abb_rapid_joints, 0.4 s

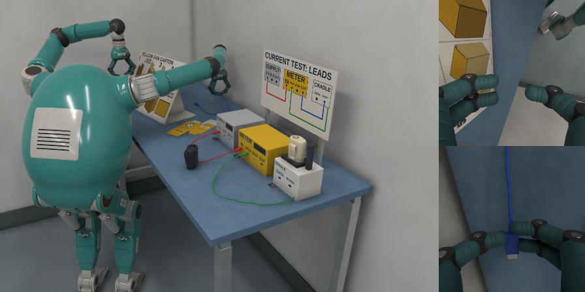R joints 111 77 -76 56 98 -91 -118, 622 -471 43, 0 0 -100, -53 85 0, 8, tips 0 -15 129, 12 7 130, -12 13 131. L joints 139 41 -67 104 114 -99 55, 383 -30 188, 0 0 -100, -73 68 0, 29, tips 0 24 129, 12 -23 131, -12 -23 131. Torso joints 330. Base. Camera -1303 -711 668, 89 11 -43, 13 -99 1
T_ROB_R: MoveAbsJ [110.6,76.8,-75.9,55.6,97.7,-91.3,-117.9], vmax, fine, tool0;
T_ROB_R: g_MoveTo 7.9;
T_ROB_R: Set_thumb [0.0,-14.9,129.4];
T_ROB_R: Set_index [11.5,7.1,130.3];
T_ROB_R: Set_middle [-11.5,13.1,130.5];
T_ROB_L: MoveAbsJ [139.1,41.2,-66.9,104.0,114.5,-99.1,54.6], vmax, fine, tool0;
T_ROB_L: g_MoveTo 29.0;
T_ROB_L: Set_thumb [0.0,23.5,129.3];
T_ROB_L: Set_index [11.5,-22.5,130.9];
T_ROB_L: Set_middle [-11.5,-22.6,130.7];
Set_torso [330.4];
Set_base [0.0,0.0,0.0];

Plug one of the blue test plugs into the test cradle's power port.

T_ROB_R: MoveAbsJ [109.2,83.5,-74.8,64.7,98.7,-91.2,-100.4], vmax, fine, tool0;
T_ROB_R: g_MoveTo 0.0;
T_ROB_R: Set_thumb [0.0,4.6,115.4];
T_ROB_R: Set_index [11.5,-8.9,119.9];
T_ROB_R: Set_middle [-11.5,-4.4,120.3];
T_ROB_L: g_MoveTo 29.5;
T_ROB_L: Set_thumb [0.0,24.2,130.2];
T_ROB_L: Set_index [11.5,-22.7,131.0];
T_ROB_L: Set_middle [-11.5,-22.5,130.8];
Set_base [-0.1,0.0,0.0];
